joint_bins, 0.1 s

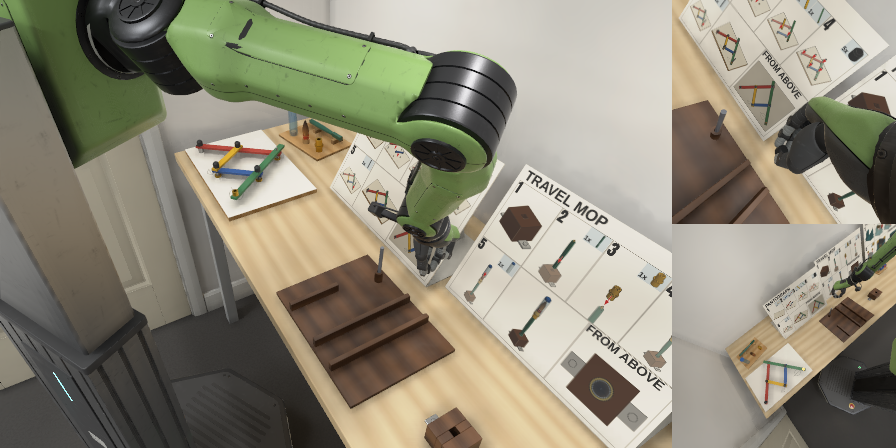R joints -58 92 109 -22 95, 331 -437 112, -8 0 -100, 99 -7 -8, 7, tips 15 37 124, 24 58 125, 6 59 125, -10 43 56. Torso joints 807. Base. Camera -314 -624 755, 66 40 -64, 51 -86 0

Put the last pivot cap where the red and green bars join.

131 128 137 115 131 0 128 128 128 128 128 128 128 128 128 128 128 128 128 128 128 128
